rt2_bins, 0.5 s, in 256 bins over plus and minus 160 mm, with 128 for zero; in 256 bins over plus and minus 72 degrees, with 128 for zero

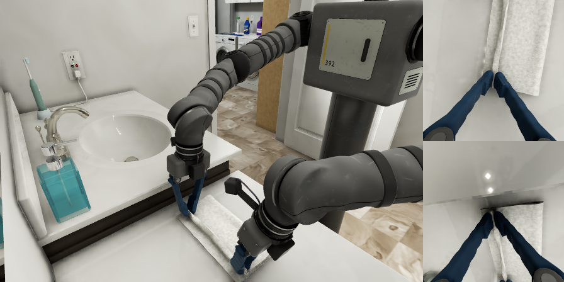R 685 19 837, 11 2 -99, -99 -11 -11, 3. L 661 219 837, 13 -32 -94, -99 -11 -10, 2. Camera 873 480 1301, -44 -76 -47, -86 51 -3

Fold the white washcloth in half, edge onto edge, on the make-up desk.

0 133 130 129 128 128 128 225 131 129 128 127 128 129 226
